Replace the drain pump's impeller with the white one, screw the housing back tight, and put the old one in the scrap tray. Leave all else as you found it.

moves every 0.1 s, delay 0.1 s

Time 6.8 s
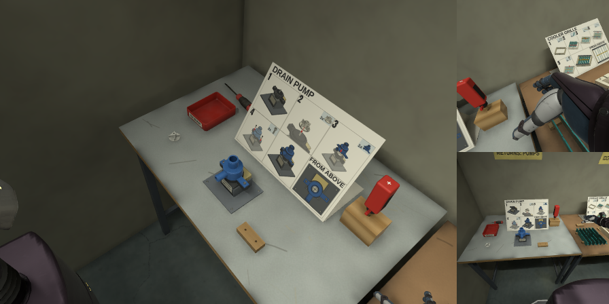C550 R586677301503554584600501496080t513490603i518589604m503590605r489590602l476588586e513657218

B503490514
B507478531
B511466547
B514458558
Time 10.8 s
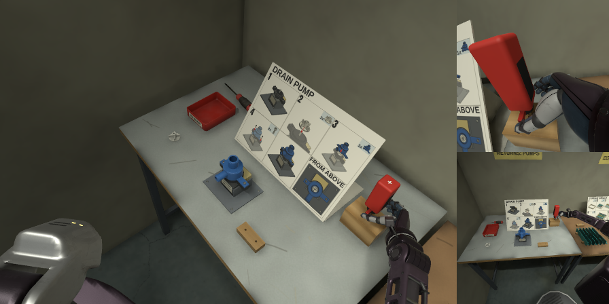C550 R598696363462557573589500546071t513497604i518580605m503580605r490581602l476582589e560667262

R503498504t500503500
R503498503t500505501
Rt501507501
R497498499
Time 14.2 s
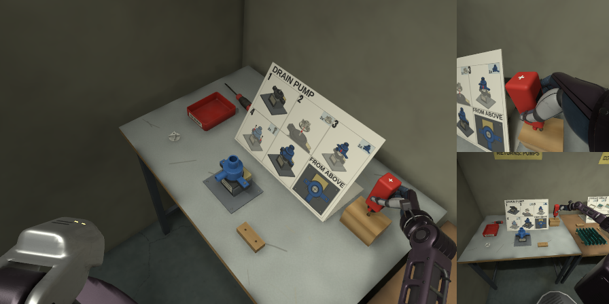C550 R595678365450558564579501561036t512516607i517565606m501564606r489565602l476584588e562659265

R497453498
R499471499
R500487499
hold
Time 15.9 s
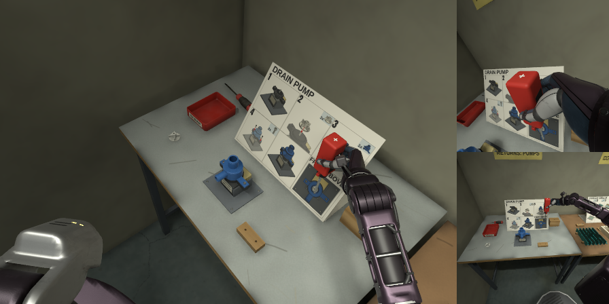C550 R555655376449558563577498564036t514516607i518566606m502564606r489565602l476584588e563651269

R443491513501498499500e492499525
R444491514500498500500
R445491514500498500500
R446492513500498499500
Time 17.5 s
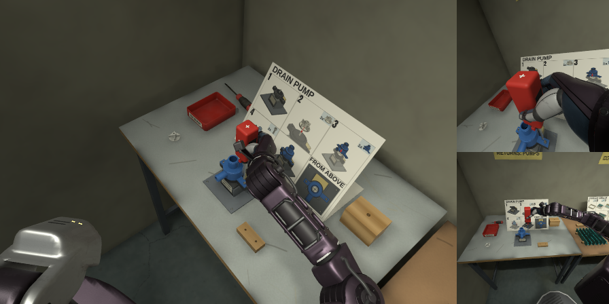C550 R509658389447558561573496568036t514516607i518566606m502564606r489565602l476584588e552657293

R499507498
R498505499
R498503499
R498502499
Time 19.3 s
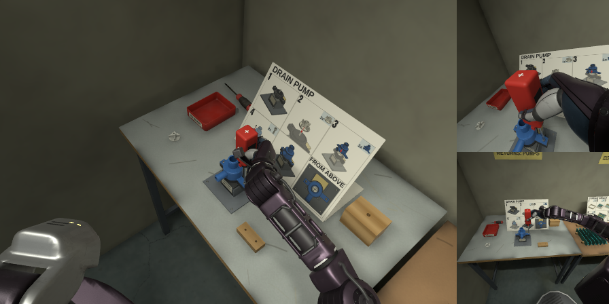C550 R510663388448558562574494567036t516516607i518566606m502564605r490565602l476584588e551660292

R499508501t495513495m502497500r500501500
Rt494513495m502495500r500501499
Rt493514494m502493499
R499506501t493519494m500490499
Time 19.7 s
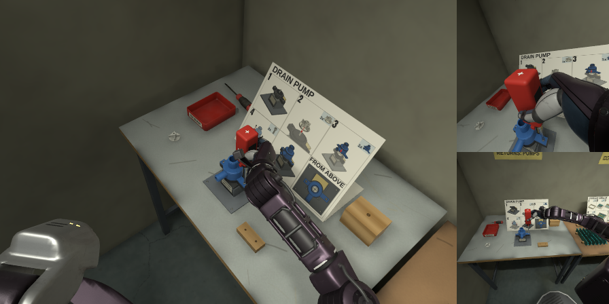C550 R510663388448558563574494567037t517516605i519566606m504565606r490565602l476584588e551661291

Rt494521494m499488497r500499500
Rm498485496r500498501
hold
hold
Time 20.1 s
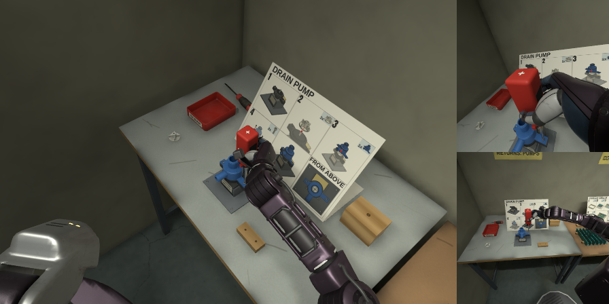C550 R510663388448558563574494567036t515516604i519566606m504565606r490566602l476584588e551661291

R499506502
hold
hold
hold
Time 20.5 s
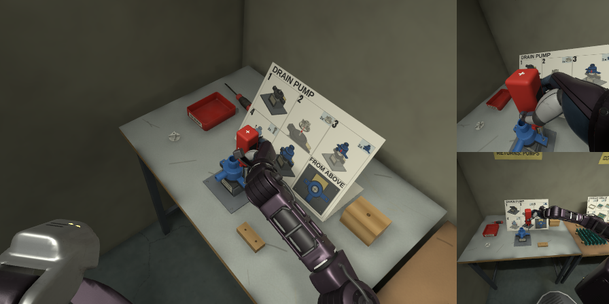C550 R510663388448558563574494567036t515516604i519565606m503564606r489565603l476584588e551660292

hold
hold
R499507501
hold
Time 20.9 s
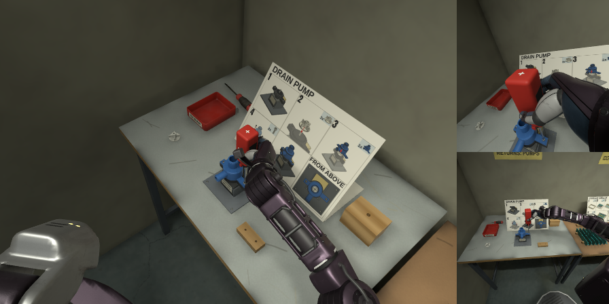C550 R510663388448558563574494567036t515516604i519565606m503564606r489565603l476584588e551660292

R499507501
hold
R500507501
hold
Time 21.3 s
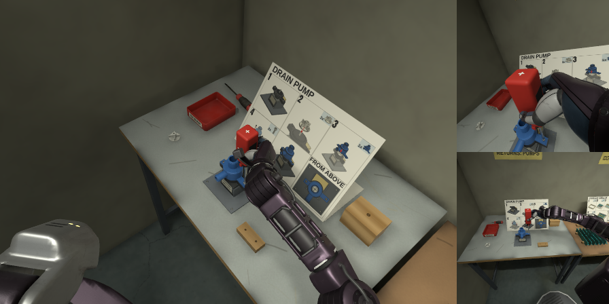C550 R509662388448558563574494567036t515516604i519565606m503564606r489565603l476584588e551660292

R499507501
hold
hold
R499507502
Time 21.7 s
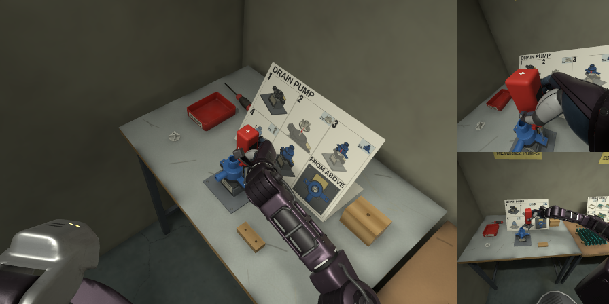C550 R510662388448558563574494567036t515516604i519565606m503564606r489565603l476584588e551660292

hold
R499507501
hold
hold
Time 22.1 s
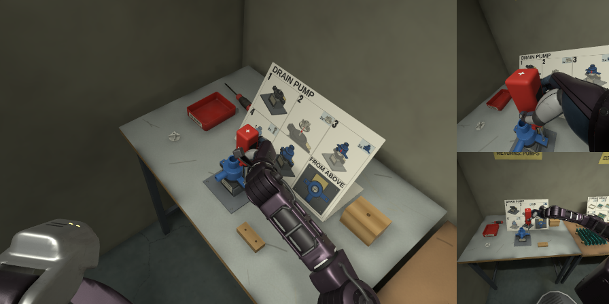C550 R509662388448558563574494567036t515516604i518565606m503564606r489565603l476584588e551660292

hold
hold
hold
hold
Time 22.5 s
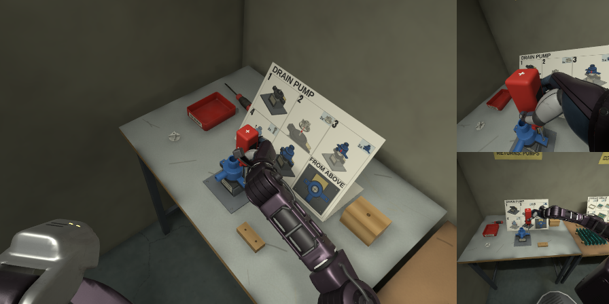C550 R509662388448558563574494567036t515516604i518565606m503564606r489565603l476584588e551660292

hold
hold
hold
hold
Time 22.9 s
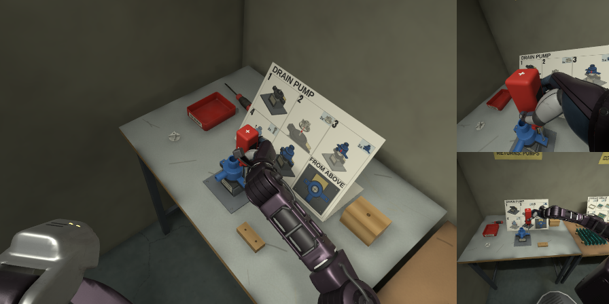C550 R509662388448558563574494567036t515516604i518565606m503564606r489565603l476584588e551660292

hold
hold
hold
hold
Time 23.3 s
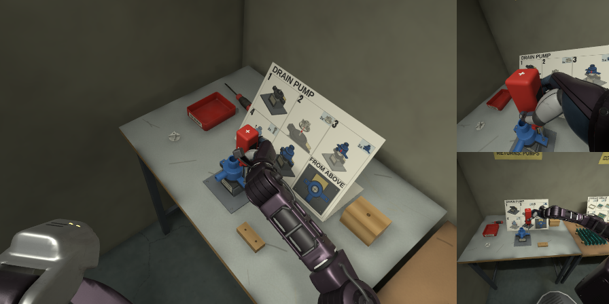C550 R509662388448558563574494567036t515516604i518565606m503564606r489565603l476584588e551660292

hold
hold
hold
hold
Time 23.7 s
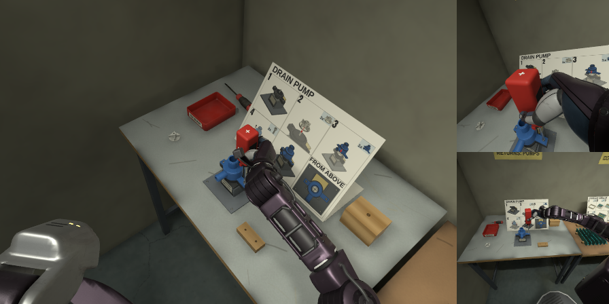C550 R510662388448558563574494567036t515516604i518565606m503564606r489565603l476584588e551660292

hold
hold
hold
hold
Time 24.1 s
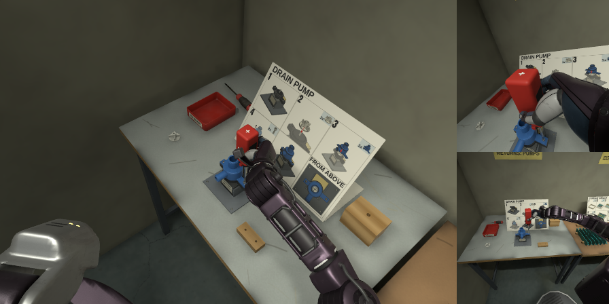C550 R510662388448558563574494567036t515516604i518565606m503564606r489565603l476584588e551660292

R499506501
R499501501
R498493501
R497473502e501479508
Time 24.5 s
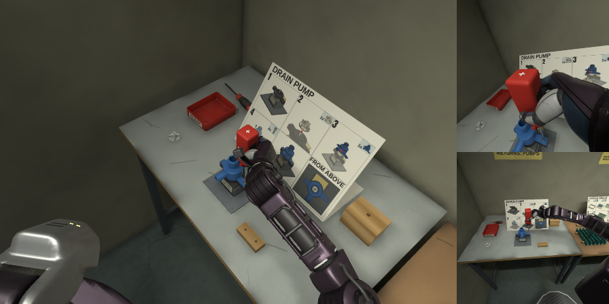C550 R510662388448558562574494567036t514516604i518565606m503564606r489565603l476584588e551660292

R496453504e500467513
R492448509
R486457516
R478473529
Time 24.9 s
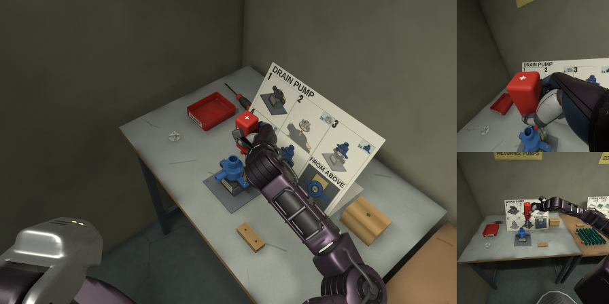C550 R508648390448559562574495567036t509515604i518564606m502564606r489566603l476584588e551650297

R472489539500500500500
R470507538
R473520530500500500500e474505522
R482532516
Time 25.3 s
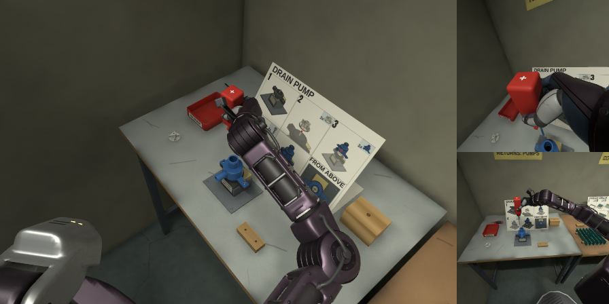C550 R499642404447559561573496568036t509515604i518564606m502564606r489566603l476584588e540645309

R492536505
R499527499
R500512499
R499503498
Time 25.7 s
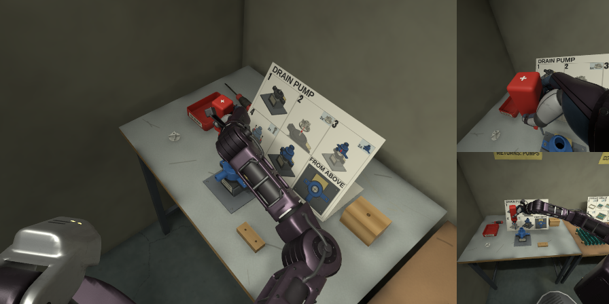C550 R495655409447559561574496568036t508515604i518564606m502564606r489566603l476584588e536652312

R499501498
hold
hold
hold
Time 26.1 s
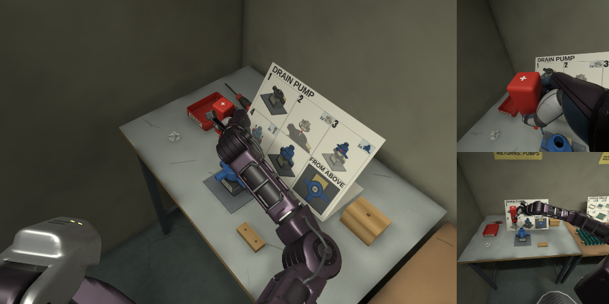C550 R495656408447559561574496568036t508515604i518564606m502564606r489566603l476584588e536653311

hold
R497505501496500502500
R497510502493500504500
R497510501
R498506500
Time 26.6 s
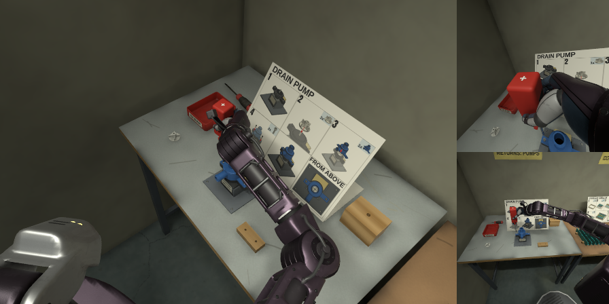C550 R494658409445560558574501568036t508515604i518564606m502564606r489566603l476584588e535653312

R498503499
R499503499
R498503499
R499503499
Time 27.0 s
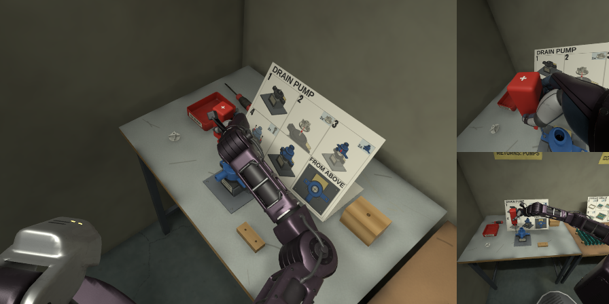C550 R494661409445560558574503568036t508515604i518564606m502564606r489566603l476584588e535654312

R499502499
R499501499
hold
hold
hold
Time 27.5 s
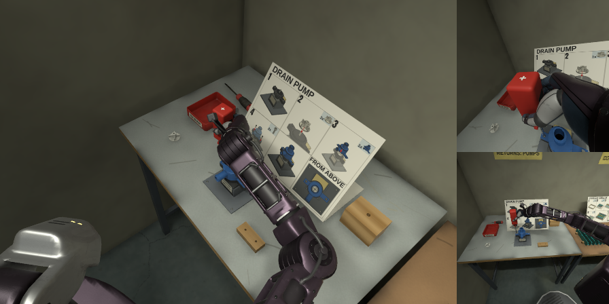C550 R494662409445560558574503568036t509515604i518564606m502564606r489566603l476584588e535655312

R499504499
R499507499
R499509499
R499509500
hold
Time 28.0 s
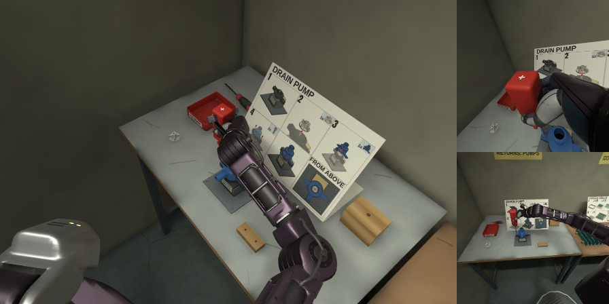C550 R494663409445560558574502568036t511515604i518564606m503564606r490566603l476584588e535656312

R500508501498501500500m501497499r500498499
Rm501496499
Rm500494498r500497498
Ri499490499m499490498r499495498
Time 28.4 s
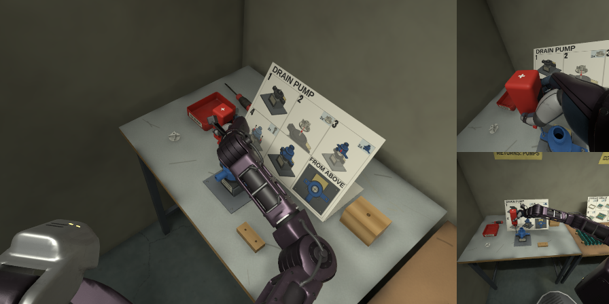C550 R494663408445560559574502567037t512516604i519565606m504565606r490566602l476584588e535656311

R498507501m499487497r499494498e501499499
Rt497521495m499485497r499493500
hold
hold
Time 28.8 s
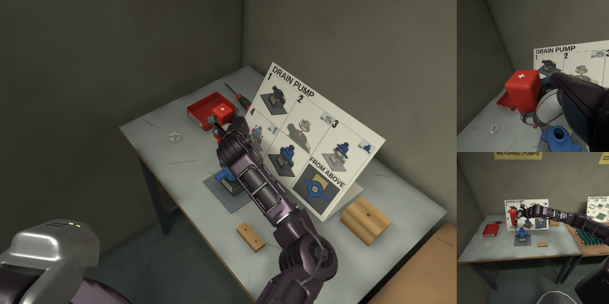C550 R494663408445560559574501567036t512515604i519564606m503564605r489565601l476584588e535655311

hold
hold
hold
hold
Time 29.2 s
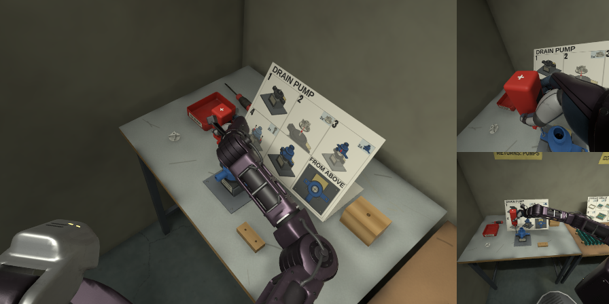C550 R494662408445560559574501567036t512514604i518563606m503563605r489563602l476584588e535655311

R499508502
hold
R498508502
R498507501
